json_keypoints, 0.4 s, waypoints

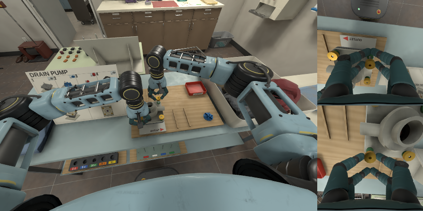R 505 -63 140, -1 0 -100, -10 99 0, 21, tips 19 -18 131, 19 19 131, -19 6 127, -19 -6 127. L 364 36 140, 0 0 -100, -10 100 0, 0, tips 19 7 128, 19 -5 127, -19 -18 131, -19 18 131. Base. Head -9 54. Camera 126 -11 583, 57 -9 -82, -15 -99 0
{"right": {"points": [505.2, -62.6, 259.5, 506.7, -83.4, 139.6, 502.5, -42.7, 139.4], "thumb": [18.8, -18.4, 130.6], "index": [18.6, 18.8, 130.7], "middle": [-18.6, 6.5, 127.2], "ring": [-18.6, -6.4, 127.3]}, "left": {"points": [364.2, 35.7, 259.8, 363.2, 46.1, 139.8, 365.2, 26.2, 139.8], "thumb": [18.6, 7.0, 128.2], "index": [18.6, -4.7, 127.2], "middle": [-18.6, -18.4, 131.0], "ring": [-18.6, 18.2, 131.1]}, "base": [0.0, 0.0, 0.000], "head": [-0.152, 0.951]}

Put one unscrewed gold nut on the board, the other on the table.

{"right": {"points": [493.7, -93.8, 273.5, 494.2, -107.2, 153.6, 492.0, -81.1, 153.5], "thumb": [18.8, -8.4, 126.9], "index": [18.6, 3.2, 124.7], "middle": [-18.6, 2.8, 125.7], "ring": [-18.6, -2.8, 125.6]}, "left": {"points": [360.2, 73.8, 273.1, 359.3, 84.2, 153.1, 360.9, 64.3, 153.0], "thumb": [18.6, 1.8, 125.7], "index": [18.6, 3.9, 122.7], "middle": [-18.6, 1.7, 123.2], "ring": [-18.6, -1.6, 123.0]}}
